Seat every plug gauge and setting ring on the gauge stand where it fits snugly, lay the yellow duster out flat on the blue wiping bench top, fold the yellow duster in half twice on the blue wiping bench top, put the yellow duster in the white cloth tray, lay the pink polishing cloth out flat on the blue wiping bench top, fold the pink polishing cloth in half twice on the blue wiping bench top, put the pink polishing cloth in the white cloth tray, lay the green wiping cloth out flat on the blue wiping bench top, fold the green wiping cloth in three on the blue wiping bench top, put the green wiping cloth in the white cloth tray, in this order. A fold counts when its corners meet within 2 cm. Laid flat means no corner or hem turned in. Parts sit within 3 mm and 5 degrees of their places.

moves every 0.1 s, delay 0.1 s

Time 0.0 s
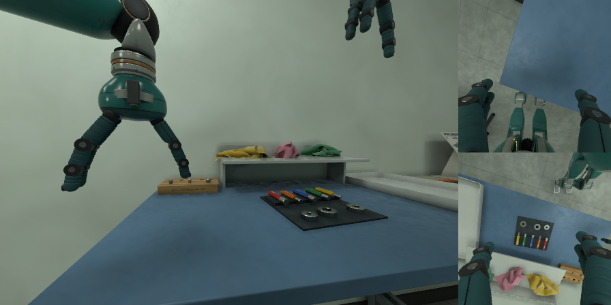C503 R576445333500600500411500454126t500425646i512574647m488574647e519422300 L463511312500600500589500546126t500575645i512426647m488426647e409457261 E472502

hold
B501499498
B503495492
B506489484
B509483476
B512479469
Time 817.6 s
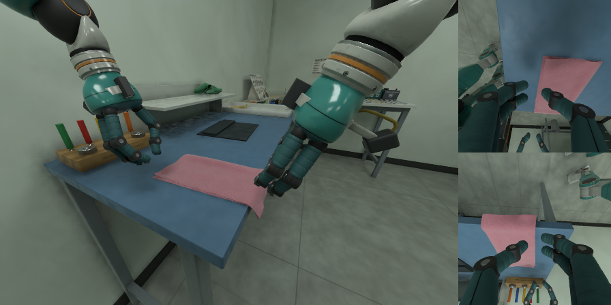C526 R514540301461590517467504406021t500481645i512518646m488518647e604458274 L456539319534594492532496595021t500520646i512482647m488482647e403442270 E500526

B499472529
B499471530
B499470531
B499468533
B499466535
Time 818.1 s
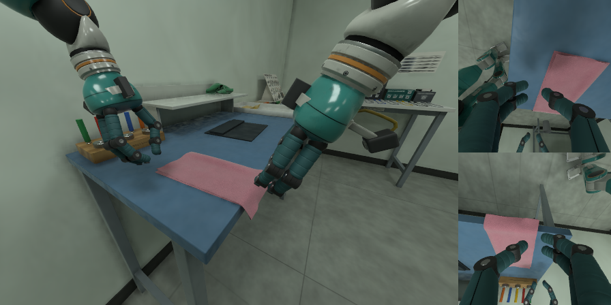C525 R517534302461590517468504405021t500481645i512518646m488518647e608453277 L459533320534594493531496595021t500520646i512482647m488482647e407437270 E500526

B499465536
B499464537
B499463539
B499462540
B499462540
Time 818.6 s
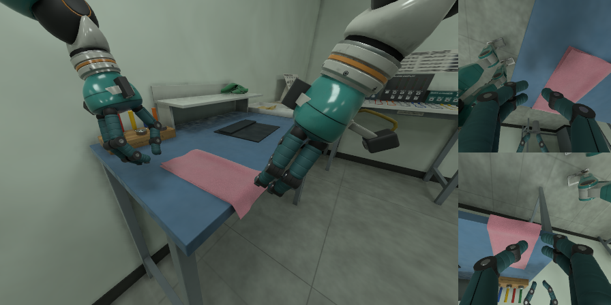C525 R518534301461590517468504405021t500481645i512518646m488518647e608452274 L460533319534594493532496595021t500520646i512482647m488482647e406436271 E500526

B498461540
B498460541
B499460542
B499460542
B499459542
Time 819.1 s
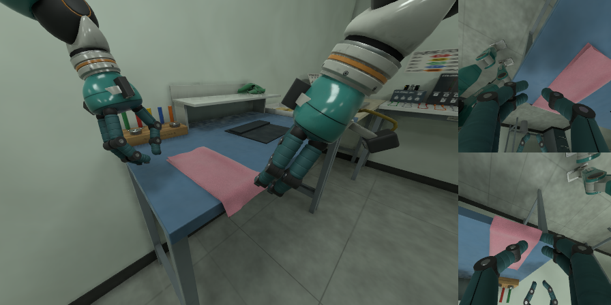C526 R517536303460590516470504405021t500481645i512518646m488518647e608454279 L459535319534594493530496595021t500520646i512482647m488482647e407438269 E500526

B499459543
B499459542
B499459542
B499459542
B499460542
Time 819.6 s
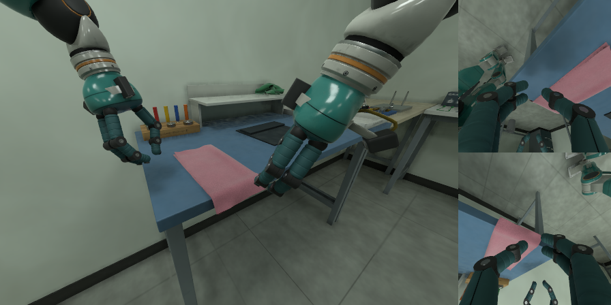C526 R516532300461590517468504405021t500481645i512518646m488518647e605451273 L458531318534594493532496595021t500520646i512482647m488482647e404435270 E500526

B499460542
B499461541
B499461540
B499463539
B499464538
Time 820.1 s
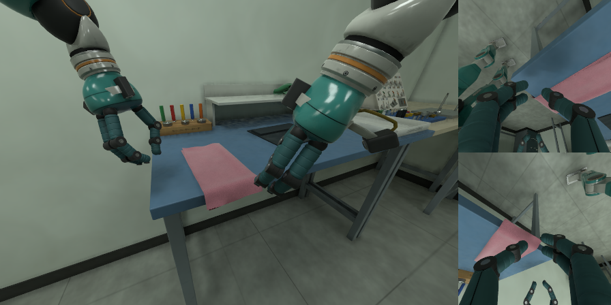C526 R516530302461590517467504406021t500481645i512518646m488518647e606448275 L458529320534594492532496595021t500520646i512482647m488482647e405433273 E500526

B498464537
B498465536
B499467534
B499469533
B499469532
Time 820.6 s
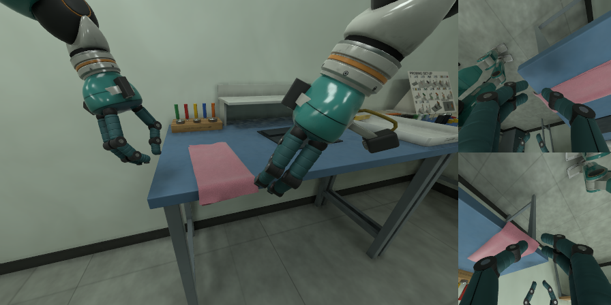C526 R517534301461590517467504406021t500481645i512518646m488518647e607452273 L459533319534594492532496595021t500520646i512482647m488482647e405436271 E500526

B499471530
B499473528
B499475526
B499476525
B499478523
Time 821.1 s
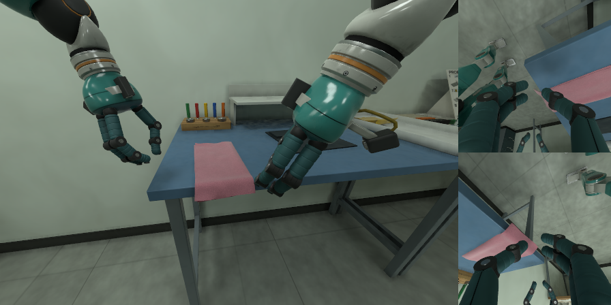C526 R515536302461590517466504406021t500481645i512518646m488518647e604455274 L457535321534594492533496594021t500520646i512482647m488482647e403439274 E500526

B499480521
B499482518
B499484516
B499486514
B499488513
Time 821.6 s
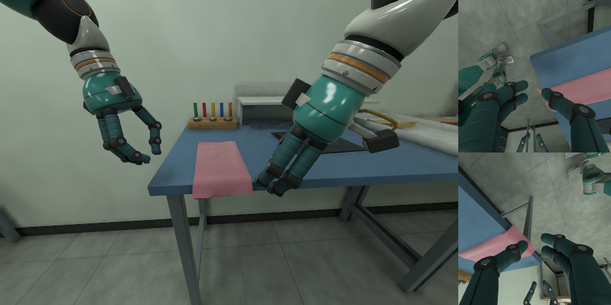C525 R519537299461590518466504406021t500481645i512518646m488518647e608455270 L461536318534594492534496594021t500520646i512482647m488482647e407439271 E500526

B500490510
B500493508
B500495506
hold
B500499501
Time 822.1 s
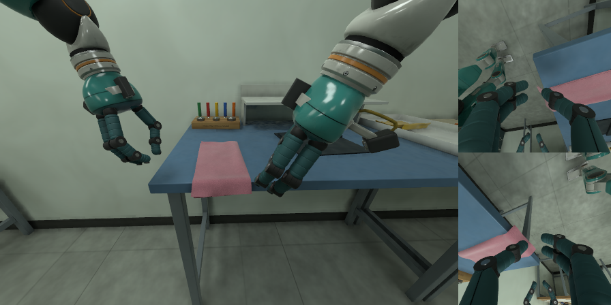C525 R519532301461590518466504406021t500481645i512518646m488518647e608451272 L461531320534594492534496594021t500520646i512482647m488482647e407435273 E500526

hold
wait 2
E500504
E500511
E500513
hold
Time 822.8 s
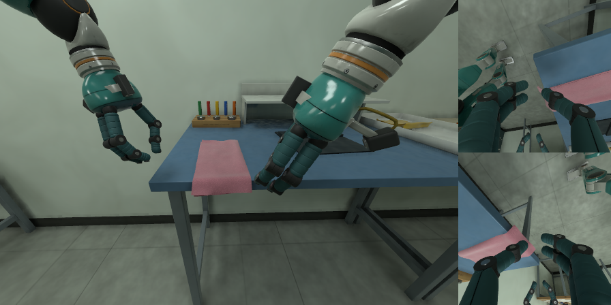C526 R519532301461590518466504406021t500481645i512518646m488518647e608450272 L461531320534594492534496594021t500520646i512482647m488482647e407435273 E500527

hold
hold
hold
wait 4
R498500498500499501500
R495500496499497502500
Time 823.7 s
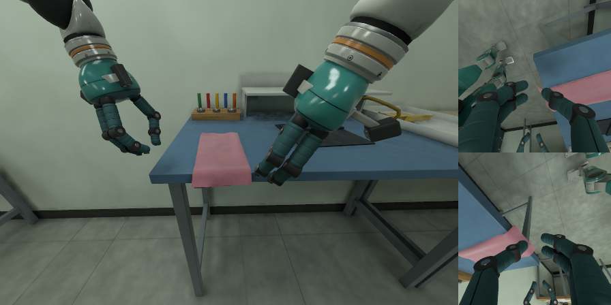C529 R515532303460590517467503406021t500481645i512518646m488518647e605451275 L458531322534594492533496594021t500520646i512482647m488482647e404435275 E500528

R492500493499495504500
R488500490499493506500
R484499487499491508500
R480497484499489509500e499504502
R478496482499488511500
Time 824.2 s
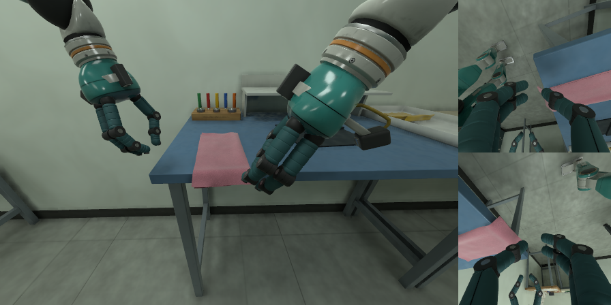C529 R509532298450586510478499402021t500481645i512518646m488518647e605453275 L458531322534594492533496594021t500520646i512482647m488482647e404435275 E500528

R475494481500487514500e500508501
R474491482501487516500
R473487482503488518500e501510501
R473485484504489520500e501511501
R473481487506491522500e501513501
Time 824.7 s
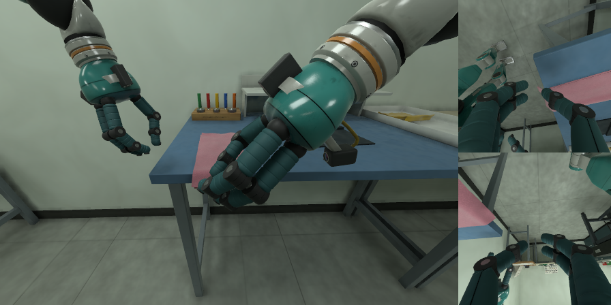C529 R493526287425566497504500400021t500481645i512518646m488518647e605459276 L458532322534594492533496594021t500520646i512482647m488482647e404435275 E500528

R475478491509494522500e502514500
R477477495511496522500e502517500
R480474500512500522500
R484475506513504521500e502518499
R488478511515507519500e503521498
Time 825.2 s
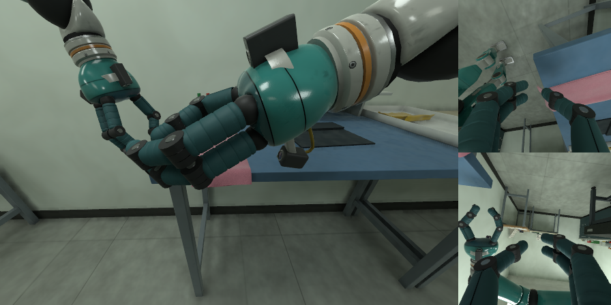C529 R481512286405531504503522402021t500481645i512518646m488518647e605466276 L458531322534594492533496594021t500520646i512482647m488482647e404435275 E500528

R494481518516511516500e502521498
R499483522517515513500e502519497
R505491526516518508500e502519498
R510495528516520504500e501518497
R515502529515522499500e501519497
